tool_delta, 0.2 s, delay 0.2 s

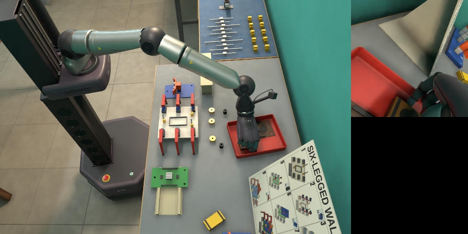R 171 951 526, -5 100 0, 14 1 -99, 24, tips 15 20 125, 15 72 125, 7 45 63, -10 43 56, -22 42 51. Base. Camera 972, -9 81 58, 99 12 0

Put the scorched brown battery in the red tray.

R500500500500500500506t500496500i500506500m499499510r500498508l500498504 B500500500
